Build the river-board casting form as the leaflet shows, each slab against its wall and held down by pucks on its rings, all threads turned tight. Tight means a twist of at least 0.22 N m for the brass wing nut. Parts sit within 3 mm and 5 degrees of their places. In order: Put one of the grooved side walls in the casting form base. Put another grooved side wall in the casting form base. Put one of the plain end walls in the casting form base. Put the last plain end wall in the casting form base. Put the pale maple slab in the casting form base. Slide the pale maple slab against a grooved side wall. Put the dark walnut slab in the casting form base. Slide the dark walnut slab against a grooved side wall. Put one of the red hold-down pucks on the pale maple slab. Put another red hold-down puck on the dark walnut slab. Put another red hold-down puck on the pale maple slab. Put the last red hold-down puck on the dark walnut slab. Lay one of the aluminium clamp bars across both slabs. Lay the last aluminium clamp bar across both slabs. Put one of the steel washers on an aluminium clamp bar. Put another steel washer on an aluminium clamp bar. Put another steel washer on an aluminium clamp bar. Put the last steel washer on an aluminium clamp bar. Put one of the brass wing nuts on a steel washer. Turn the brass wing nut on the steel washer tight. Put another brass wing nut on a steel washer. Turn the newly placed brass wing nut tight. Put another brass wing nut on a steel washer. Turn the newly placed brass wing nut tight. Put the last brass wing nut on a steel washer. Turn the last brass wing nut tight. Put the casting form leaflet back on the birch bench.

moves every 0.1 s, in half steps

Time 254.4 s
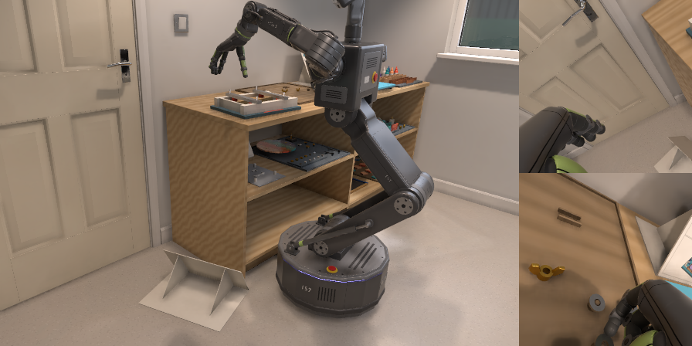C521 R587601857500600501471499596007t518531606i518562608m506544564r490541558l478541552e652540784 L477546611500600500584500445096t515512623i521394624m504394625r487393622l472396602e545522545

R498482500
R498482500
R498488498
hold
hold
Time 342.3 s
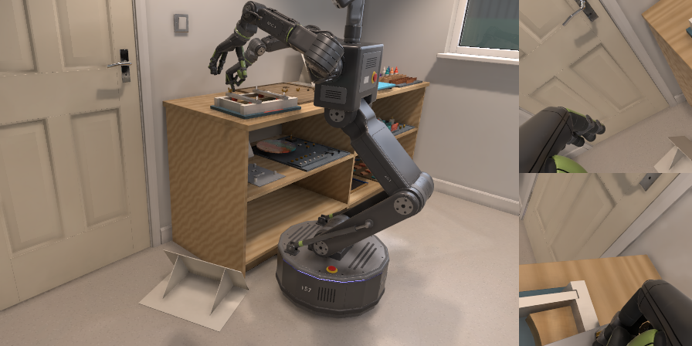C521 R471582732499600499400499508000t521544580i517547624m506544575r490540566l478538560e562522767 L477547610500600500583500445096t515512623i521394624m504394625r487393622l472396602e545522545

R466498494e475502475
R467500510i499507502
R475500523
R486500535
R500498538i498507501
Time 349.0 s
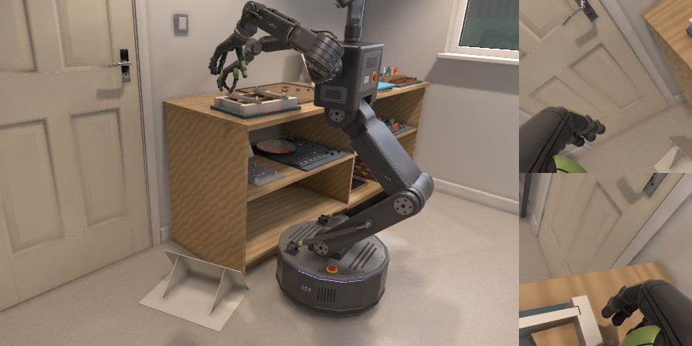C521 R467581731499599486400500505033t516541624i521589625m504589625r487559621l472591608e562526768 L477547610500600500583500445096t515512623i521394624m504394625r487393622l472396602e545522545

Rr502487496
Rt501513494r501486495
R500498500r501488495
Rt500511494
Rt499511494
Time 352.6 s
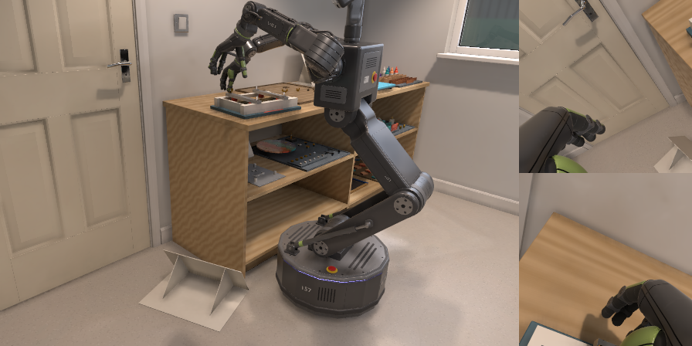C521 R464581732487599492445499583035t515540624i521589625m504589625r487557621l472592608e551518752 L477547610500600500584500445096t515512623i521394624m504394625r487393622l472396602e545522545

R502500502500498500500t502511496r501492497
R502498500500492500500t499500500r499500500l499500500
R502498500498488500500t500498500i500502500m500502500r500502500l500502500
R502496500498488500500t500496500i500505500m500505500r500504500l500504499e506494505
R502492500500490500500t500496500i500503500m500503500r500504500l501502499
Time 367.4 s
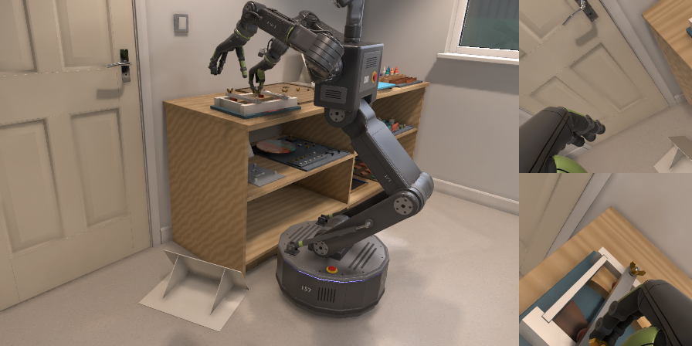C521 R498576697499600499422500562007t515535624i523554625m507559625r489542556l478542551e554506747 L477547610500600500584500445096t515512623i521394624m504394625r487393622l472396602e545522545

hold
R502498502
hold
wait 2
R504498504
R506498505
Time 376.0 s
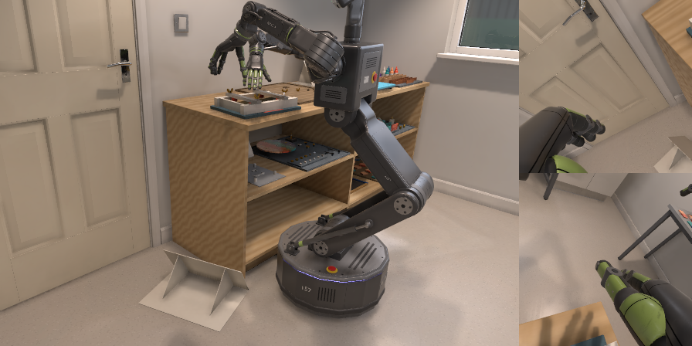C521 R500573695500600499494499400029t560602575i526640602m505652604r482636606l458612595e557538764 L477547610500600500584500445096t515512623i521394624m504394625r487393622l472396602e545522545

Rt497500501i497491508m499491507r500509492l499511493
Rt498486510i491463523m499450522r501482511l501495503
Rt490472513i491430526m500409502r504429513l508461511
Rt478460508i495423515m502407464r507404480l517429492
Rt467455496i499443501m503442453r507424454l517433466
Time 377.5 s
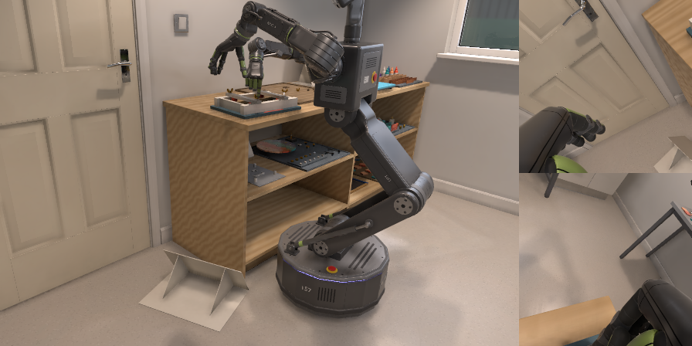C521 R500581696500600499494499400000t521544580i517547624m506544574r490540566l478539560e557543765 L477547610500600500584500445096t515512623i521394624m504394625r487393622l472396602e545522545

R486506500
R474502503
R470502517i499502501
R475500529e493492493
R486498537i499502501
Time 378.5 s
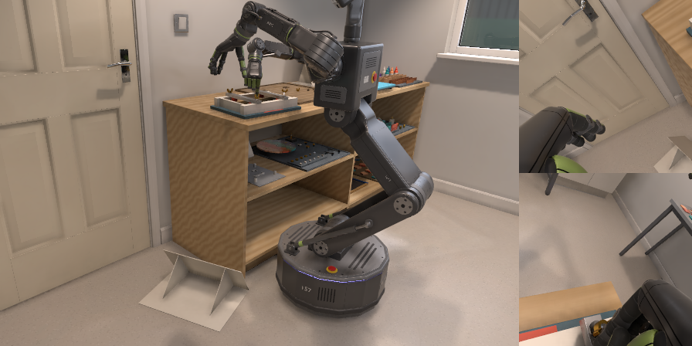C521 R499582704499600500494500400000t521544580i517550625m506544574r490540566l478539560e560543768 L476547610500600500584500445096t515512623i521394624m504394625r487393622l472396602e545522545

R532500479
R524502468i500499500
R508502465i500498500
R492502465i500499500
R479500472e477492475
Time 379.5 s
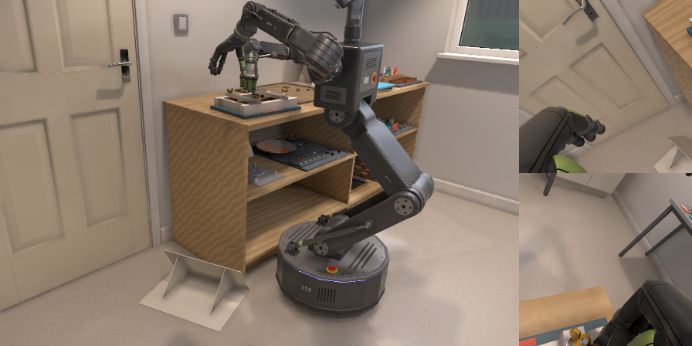C521 R494582699500600500494499400000t521544580i517551626m506544574r490540566l478539560e555543762 L476547610500600500584500445096t515512623i521394624m504394625r487393622l472396602e545522545

R506498539i500502501
R521498532i501496499
R532498520i501495498
R538498506
R535500490
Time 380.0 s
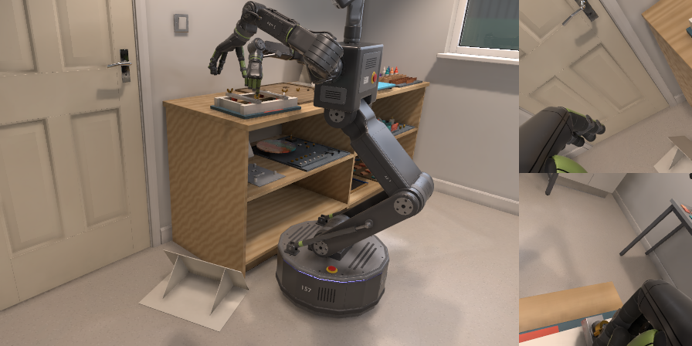C521 R500582704499600500494500400000t521544580i517547624m506544574r490540566l478539560e560544768 L476547610500600500583500445096t515512623i521394624m504394625r487393622l472396602e545522545

R531500477i499500500e504492504
R520502468i500502501
R506500462i500502501
R490502467i500501500
R477500473
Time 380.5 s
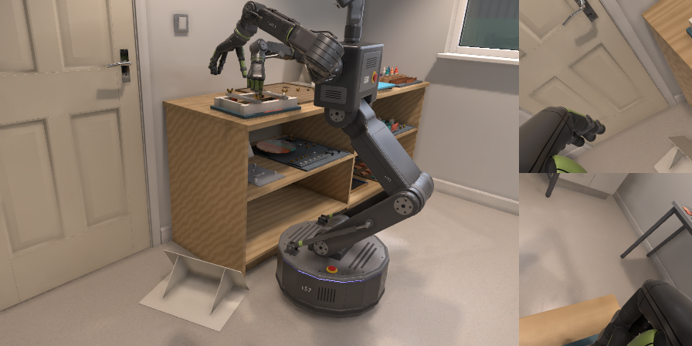C521 R501582696500600500494500400000t521544580i518542622m506544574r490540566l478539560e559543767 L477547610500600500583500445096t515512623i521394624m504394625r487393622l472396602e545522545

R467500486
R459498504
R463504522
R472506535
R488506541i499503501
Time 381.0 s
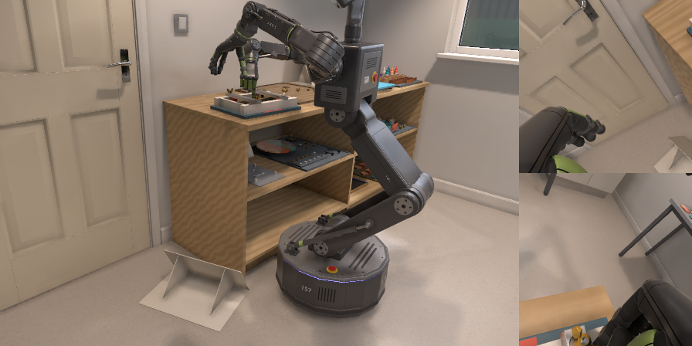C521 R494582699500600500494500400000t521544580i517549624m506544574r490540566l478539560e555544762 L477547610500600500584500445096t515512623i521394624m504394625r487393622l472396602e545522545

R506500539i500495498
R523498531i501493498
R534498520i501492497e521496524
R538498502i501493497
R536498488
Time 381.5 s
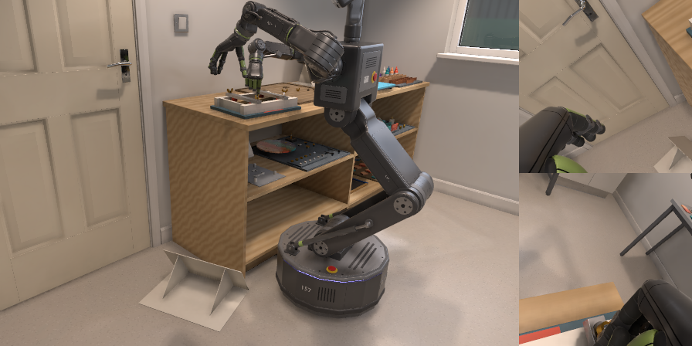C521 R500582704499600500494500400000t521544580i519540621m506544574r490540566l478539560e560544768 L477547611500600500583500445096t515512623i521394624m504394625r487393622l472396602e545522545

R525500475i500498499
R513500469i500501501
R499500468i499506503
R487498470i499507503
R474498479i499506503
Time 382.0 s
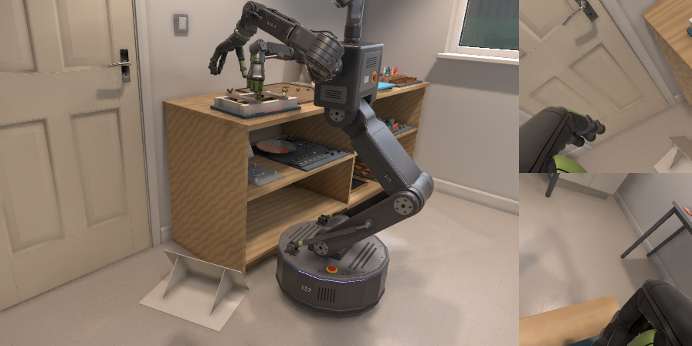C521 R501583696500600500494500400000t521544580i518544623m506544574r490540566l478539560e558544766 L477547610500600500584500445096t515512623i521394624m504394625r487393622l472396602e545522545

R469498493i499503501
R469498509
R470498521e491494489
R480500534i499502501
R494500540
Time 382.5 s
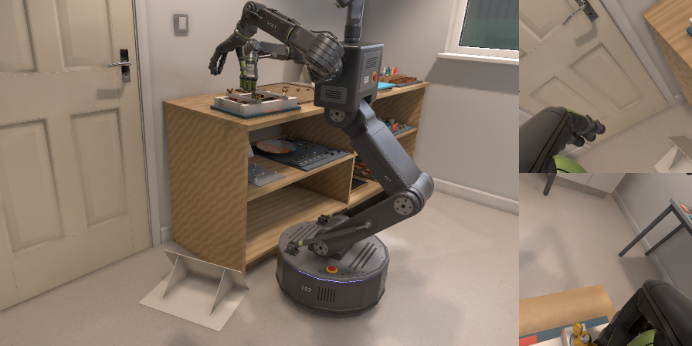C521 R494583700500600500494500400000t521544580i517550625m506544574r490540566l478539560e555543762 L477547610500600500584500445096t515512623i521394624m504394625r487393622l472396602e545522545

R510498537
R525498531
R534500518i500498499
R538500502
R536500486i500497499
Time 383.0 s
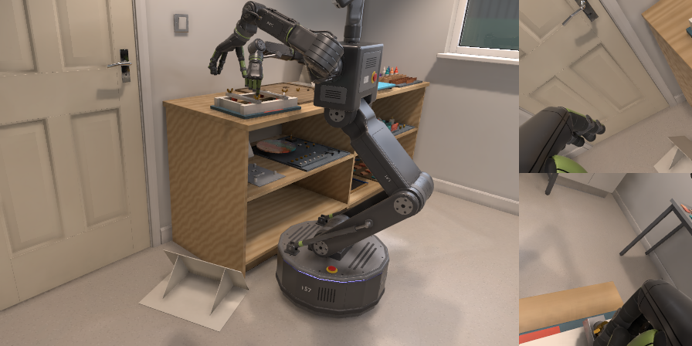C521 R500583704499600500494500400000t521544580i517549625m506544574r490540566l478539560e560544768 L476547611500600500583500445096t515512623i521394624m504394625r487393622l472396602e545522545

R529500475i500499500
R516500466e493492493
R500500462i500499500
R485500468
R474500479
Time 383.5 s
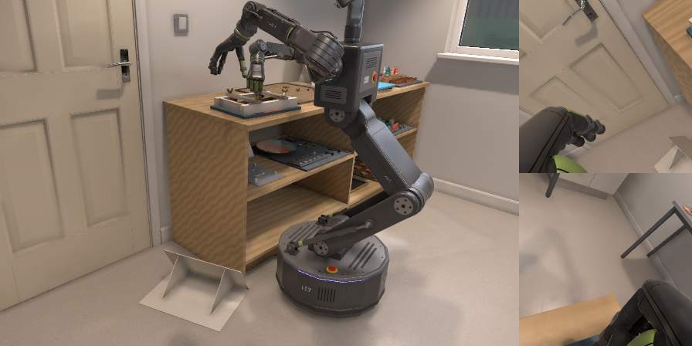C521 R501583696500600500494500400000t521544580i518544623m506544574r490540566l478539560e558543766 L477547610500600500583500445096t515512623i521394624m504394625r487393622l472396602e545522545

R466498494
R463498510i499503501
R469500525i500502501
R478500534i500501500
R489498527
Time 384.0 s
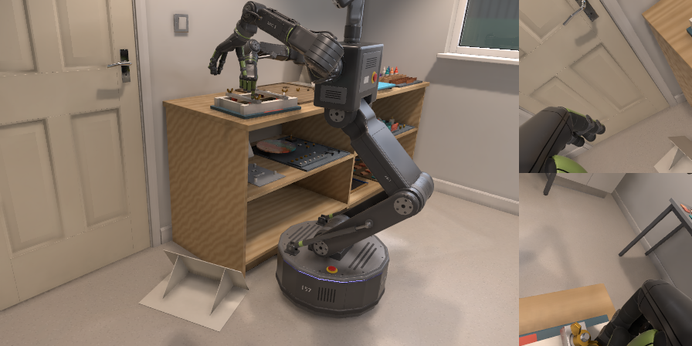C521 R493583699500600500494500400000t521544580i517551625m506544574r490540566l478539560e555544762 L477547610500600500584500445096t515512623i521394624m504394625r487393622l472396602e545522545

R499498510i500498499
R505494494i500499500
R505490487i500497499
R505478489
R502466496i500497499
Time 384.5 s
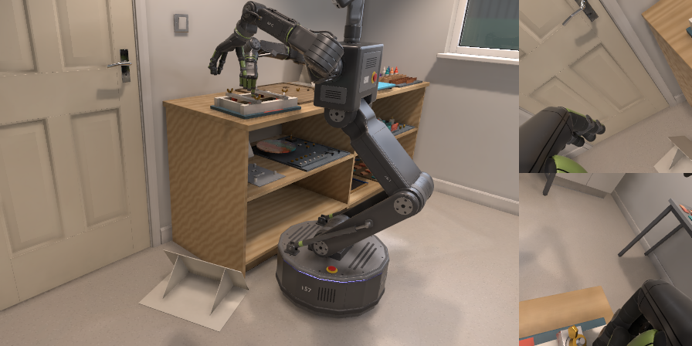C521 R494581698500600500494500400000t521544580i517548625m506544574r490540566l478539560e555543762 L477547610500600500583500445096t515512623i521394624m504394625r487393622l472396602e545522545

R502462500i500499500
R502464502i500499500e496474496
R502478502
hold
hold
hold
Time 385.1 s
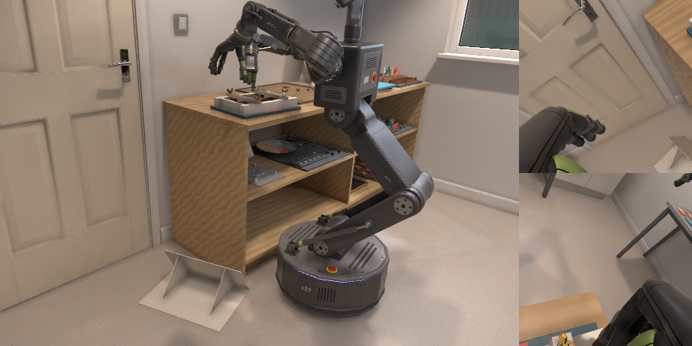C521 R494574698500600500494499400000t521544580i517547624m506544574r490540566l478539560e554539761 L477547610500600500584500445096t515512623i521394624m504394625r487393622l472396602e545522545

Ri500501500
Rt500500508i499509502m500500504
Rt498491529i499525504m499501520r500498513l501498505
Rt496468543i501547503m498522542r499508537l500500526
Rt495449535i502549499m498555545r497544554l497525546
Rt497454517i504535497m499554530r498561542l493559539
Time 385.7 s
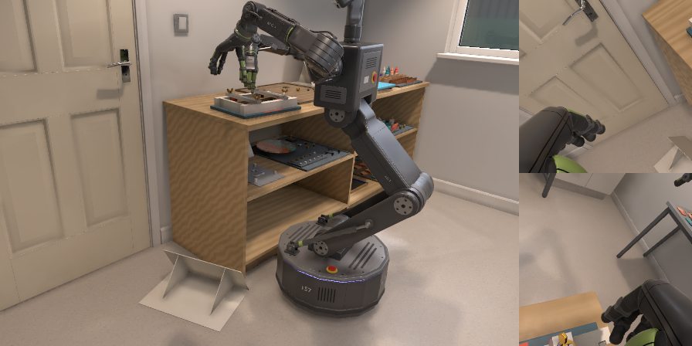C521 R494574698500600500494500400062t516507625i518592628m504577623r489561615l476547598e554539761 L477547610500600500584500445096t515512623i521394624m504394625r487393622l472396602e545522545

Rt498471501i504520496m500538510r499553518l494563517
Rt499488497m500519500r500531500l498540499
Rr500514498l500517494
Rt500498499
Rl500504498
hold
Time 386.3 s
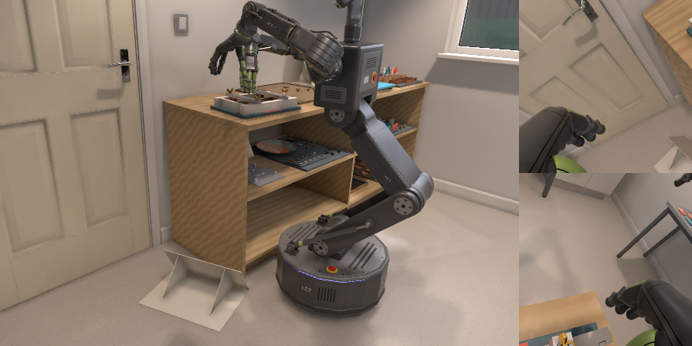C521 R494574698500600499494499400096t515488623i521606624m504606625r488607622l472604603e554539761 L477547610500600500584500445096t515512623i521394624m504394625r487393622l472396602e545522545

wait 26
Rt512505502i500506498m500502500
Rt544535499i501514493m500513498r499506498l499501499
Rt560566482i504528483m500523494r498517493l496506496
Rt544588462i505531477m500535485r496531482l492513490
Rt499587452m500530483r496525484l490515487
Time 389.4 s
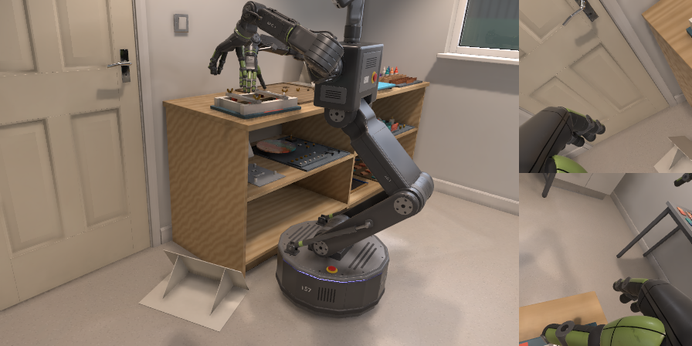C521 R494574698500600500494499400070t576546609i525632609m504630619r486624615l469609599e554539761 L477547610500600500584500445096t515512623i521394624m504394625r487393622l472396602e545522545

Ri502511489m500522484l492513487
Rt485525483i501504495r499507494
Rt495504499i497493507m500498502r499503498
Rt499487509i491465525m499465520r500481512l499500499
Rt489473513i490433528m500415511r503434516l504465515
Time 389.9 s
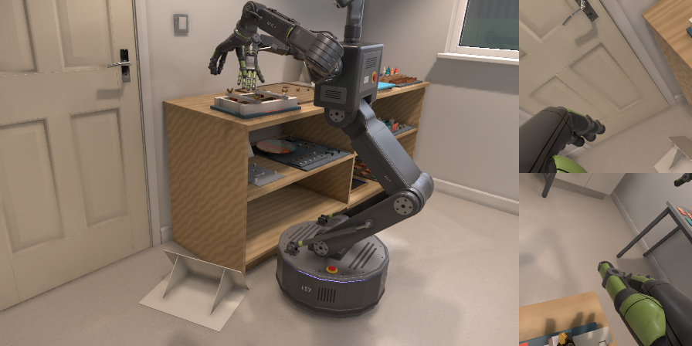C521 R494574698500600500494499400023t560599579i523631610m504642612r483637605l461619590e554539761 L477547610500600500584500445096t515512623i521394624m504394625r487393622l472396602e545522545

Rt476460509i494425517m502404475r507405484l513428500
Rt466456497i498442504m503431450r507423451l516425471
Rt476469492r505463453l507455457
Rt485484494l504488471
Rt495494497i501496499r500499493l504499491
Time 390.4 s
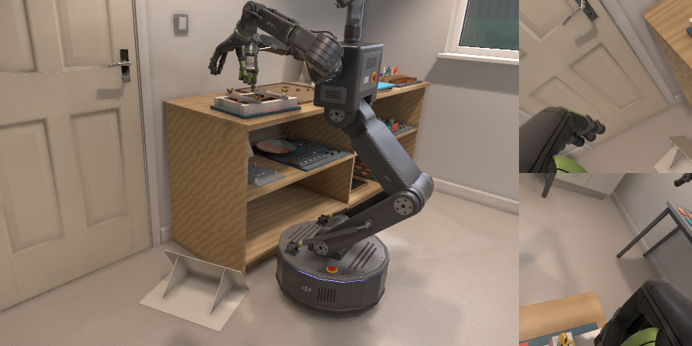C521 R494574698500600499494499400000t526549583i516554626m506544576r490540572l476539567e554539761 L477547610500600500584500445096t515512623i521394624m504394625r487393622l472396602e545522545

R504498502t496496498i501496499r500501495l502500495
R515502508i501496499
R528508517l500501497
R538514522
R538516522
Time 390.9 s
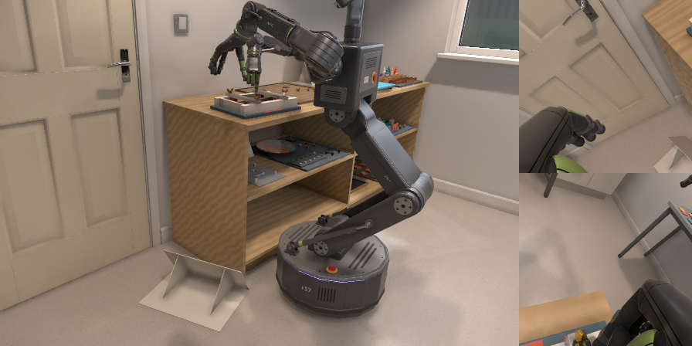C521 R499576701499600500494500400000t521544580i517548625m506544575r490541566l478539560e558541766 L477547610500600500584500445096t515512623i521394624m504394625r487393622l472396602e545522545

R525520515
R511526507
R504524500
R502518498
R505510490
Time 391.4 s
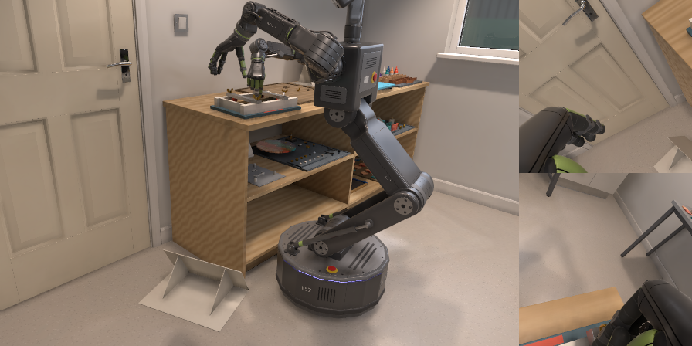C521 R502582702500600500494500400000t521544580i518548625m506544575r490541566l478539560e561544769 L476547610500600500584500445096t515512623i521394624m504394625r487393622l472396602e545522545

R508502479
R503498472e485492486
R493498471e482490482
R482498476i499503501
R474498483
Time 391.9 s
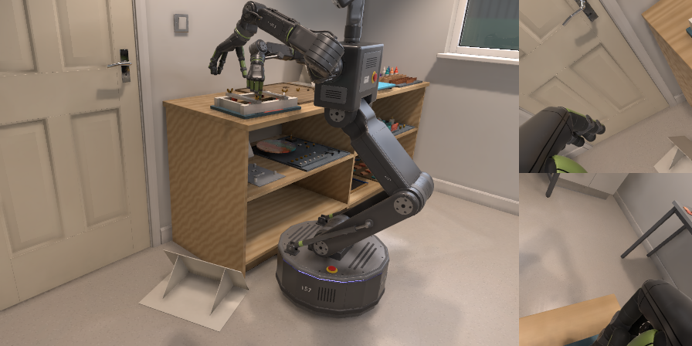C521 R501583696500600500494500400000t521544580i518545624m506544575r490541566l478539560e558544765 L477547610500600500583500445096t515512623i521394624m504394625r487393622l472396602e545522545

R468498497i499504501
R466498512i499504501
R473498525
R482500532i499504501
R491500525
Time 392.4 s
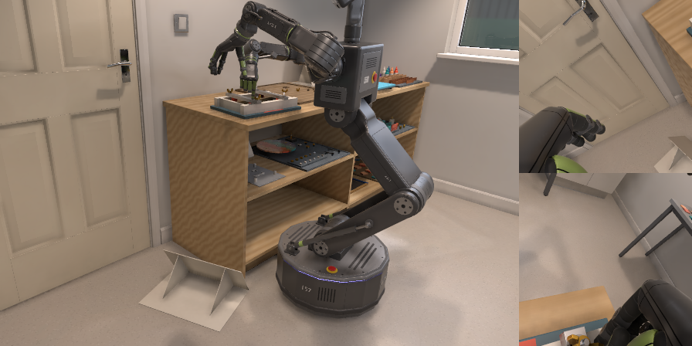C521 R494583697500600499494499400000t521544580i516553626m506544575r490541566l478539560e555544762 L477547610500600500584500445096t515512623i521394624m504394625r487393622l472396602e545522545

Ri500497499
R502496500
R505490490i501493498
R505478492i501493498
R502466498i501493498
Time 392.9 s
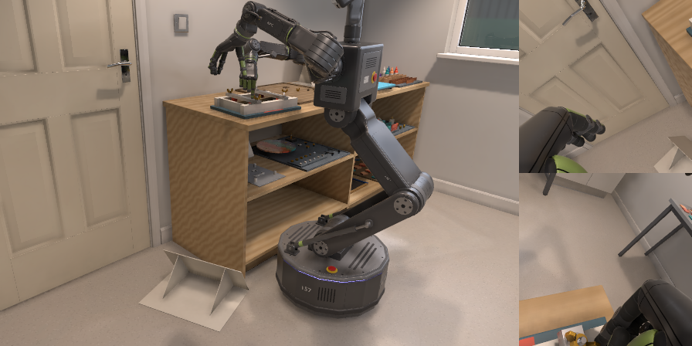C521 R494581698500600500494500400000t521544580i516553626m506544575r490541566l478539560e555543762 L476547610500600500584500445096t515512623i521394624m504394625r487393622l472396602e545522545

R502462502i501493498
R502464502i501493498
R502476500
Ri500500501e498488498
hold
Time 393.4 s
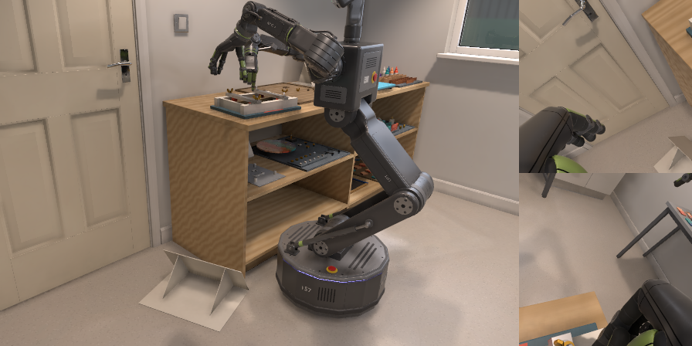C521 R494574698500600500494500400000t521544580i518546624m506544575r490541566l478539560e554539761 L477547610500600500583500445096t515512623i521394624m504394625r487393622l472396602e545522545

Ri500502501
hold
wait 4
Rt500500502i499502501
Rt500499515i499515503m500501508r500499504l500500501
Rt497483537i500532504m498512532r499499521l501497512
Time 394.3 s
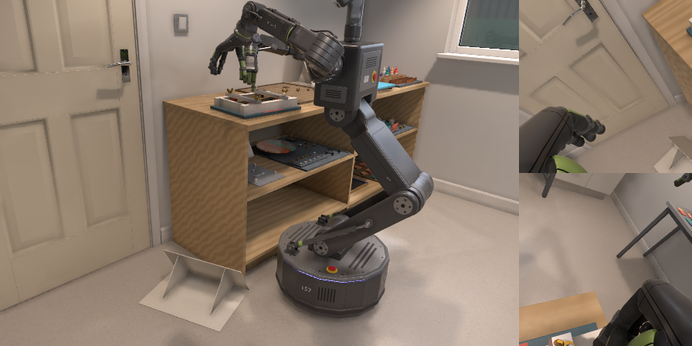C521 R494574698500600500494500400000t521544589i517554626m506544579r490540568l478539560e554539761 L477547610500600500584500445096t515512623i521394624m504394625r487393622l472396602e545521545

Rt495456541i501548501m498533546r497522548l499508536
Rt495450528i503545497m498554540r496557551l495539547
Rt497459508i504529495m500550520r498560533l493562532
Rt499479499i503515496m500529504r500542509l496557508
Rm500514500r501520498
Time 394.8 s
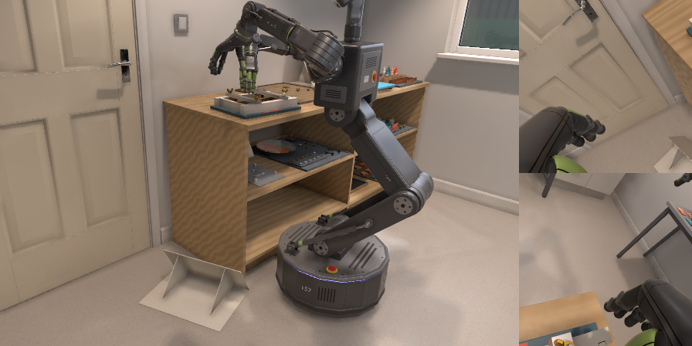C521 R494574698500600500494500400096t515489623i520601626m504601625r487599623l472597606e554539761 L477547610500600500584500445096t515512623i521394624m504394625r487393622l472396602e545521545

Rr500510499l500512494
Rm500504500
R510500501500498498500t500510501i500490500m500489499r500489500l500495502
R522506502499498490500t500516501i500489500r500489500l500490505
R532510505500498486500i500488500m500488500r500489500l500494503
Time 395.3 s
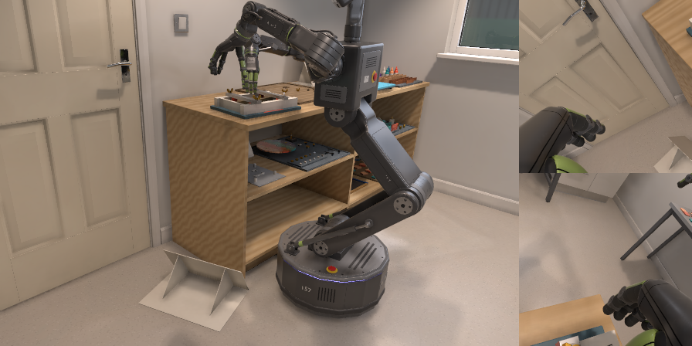C521 R497575698505600499495499400079t515500624i520593625m504595625r487596622l473593608e554539762 L477547610500600500584500445096t515512623i521394624m504394625r487393622l472396602e545521545

R535514508500498484500t500505500i501500500m500499500r500495500l500498501
R532516505500498486500t501519500i500491501m500493500r500495500l500499500
R522520502499498490500t500501500i500497500m500496500l500498501
R512520501
R506518501
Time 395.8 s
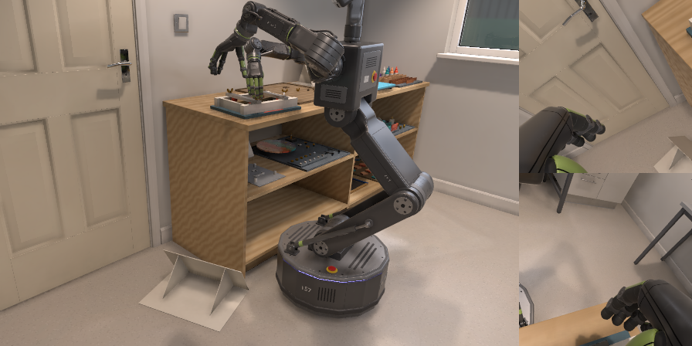C521 R503581699513599499496500400067t515507624i521588626m504589625r487590622l472592608e556543763 L477547610500600500583500445096t515512623i521394624m504394625r487393622l472396602e545521545

R502512500
Ri500501500
R502500502
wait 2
R502498500t500514500r500487500
Rt500530500r498486501
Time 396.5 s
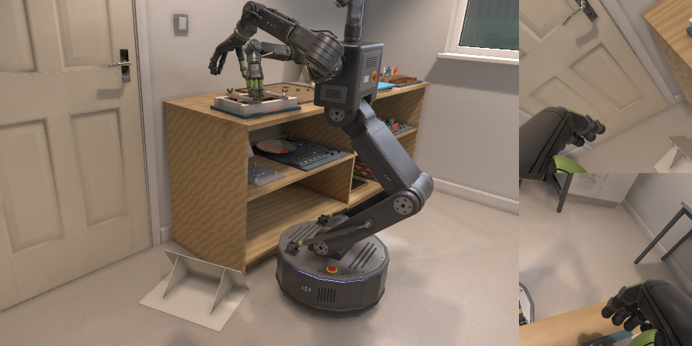C521 R503582699513599499496500400068t515506624i521589625m504589625r487588622l472591608e556544763 L477547610500600500584500445096t515512623i521394624m504394625r487393622l472396602e545521545

Rt499527500r498485500
Rt500525499r499487500
Rt501516498r500487499
Rr501487499
Rt501508498r501487498
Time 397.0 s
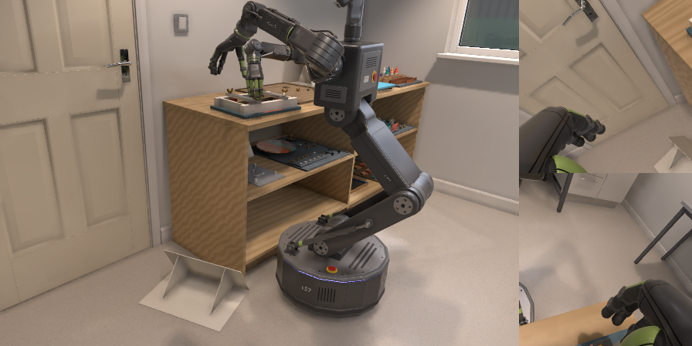C521 R503582699513599499496500400036t515539624i521589625m504589625r486565622l472591609e556544763 L477547610500600500584500445096t515512623i521394624m504394625r487393622l472396602e545521545

Rt503513496r502487497
Rt503516494r501489497
Rt503516493r502487496
Rr502487495
R502496498500500500500r502486494
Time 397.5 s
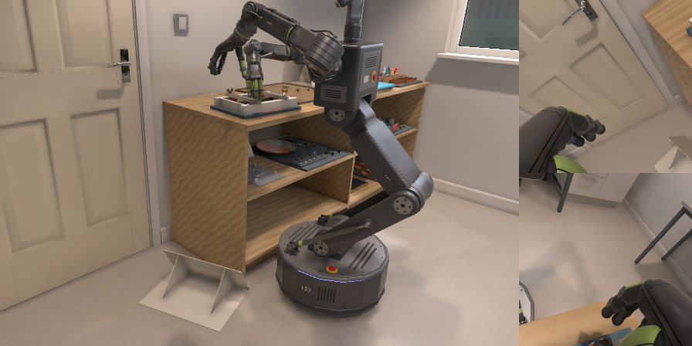C521 R502583699513599499497500400028t517546622i521589625m504589625r488552620l472591609e556544763 L476547610500600500584500445096t515512623i521394624m504394625r487393622l472396602e545521545

Rr502485492
R504494500500502500500t499508495r502486491
R504494500500516500500r502489492
R502496502500530500500e516490520
R500496502500536500500
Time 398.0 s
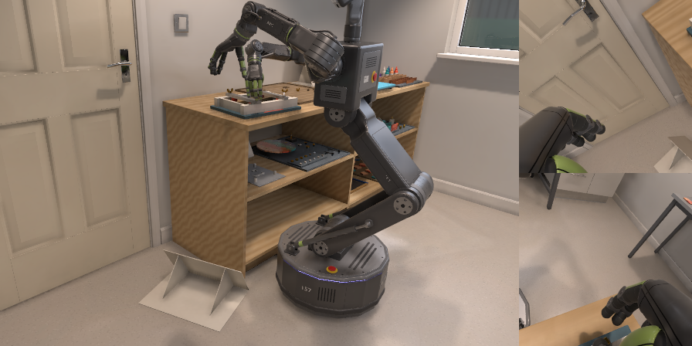C521 R502583698514599498486500401027t518547620i521589625m504589625r489548618l471592608e557544765 L476547610500600500584500445096t515512623i521394624m504394625r487393622l472396602e545522545

R502494500500538502500t498494503r499503501
R504494498500538502500t495493504r497503501
R504494498500538500500t493494504r497504502
R502498498500538500500r497500500
R500500498500536500500t500501500r499497499e518480516
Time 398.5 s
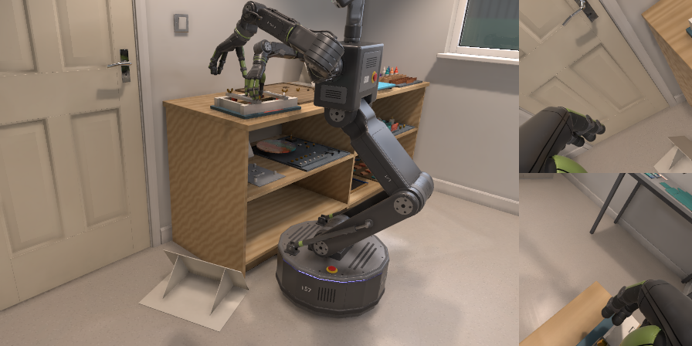C521 R502582697512599493453499411035t512540625i521589625m504589625r486554620l471591608e563541771 L477547610500600500583500445096t515512623i521394624m504394625r487393622l472396602e545522545

R500500500500536500500t503503499r501493497
R500500500500536500500t504504498r504490495
R500500500500536500500t505504498r504487493
R502500500500536500500t506502498r503486492
R502500500500538500500t506504498r502485492
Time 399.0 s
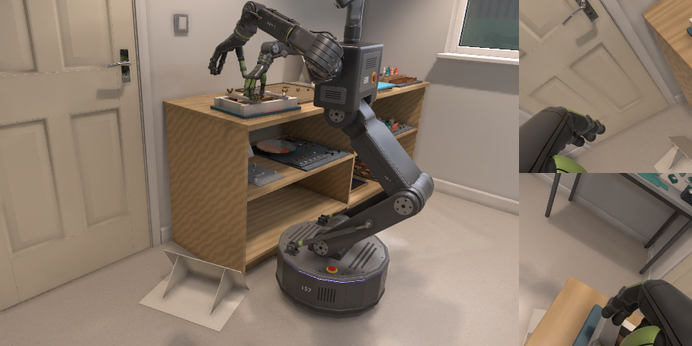C521 R501582696509599489427499431037t515537625i521589625m504589625r488554620l472591608e566535773 L476547610500600500584500445096t515512623i521394624m504394625r487393622l472396602e545522545

R502500502500536500500t506509496r502485491
R504498502500522500500t506516494
Rt505522492r501485491
hold
hold
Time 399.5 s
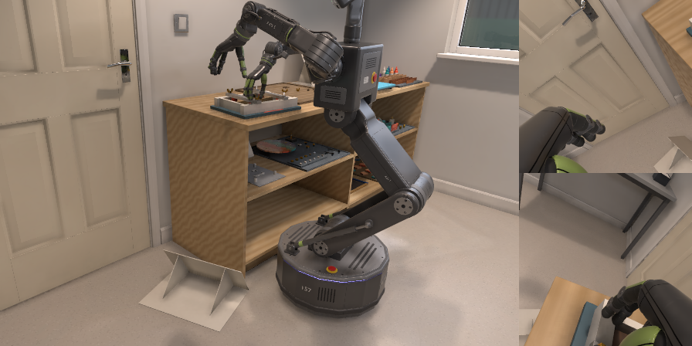C521 R501582695507599487418499443034t517540623i521589625m504589625r485552618l469591609e567533774 L476547610500600500584500445096t515512623i521394624m504394625r487393622l472396602e545522545

R502496502502514500500t498504500r503496500e500480498
R502496502502526500500t497507498r504494499
R500496502500530500500t497511496r504492498
R500500500500530500500t498515493r503487495
R500500500500530500500r502485492
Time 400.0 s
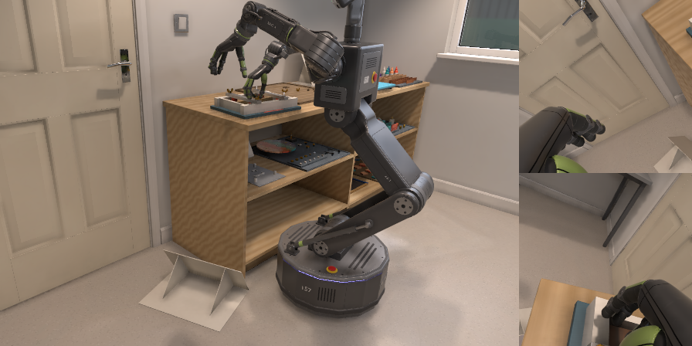C521 R501582695505599486408499460035t515539624i521589625m504589625r488555621l472592608e567529773 L477547610500600500583500445096t515512623i521394624m504394625r487393622l472396602e545522545

R500500500500528500500t499517493
R500500502500518500500
R502500502
hold
hold
Rt507522491
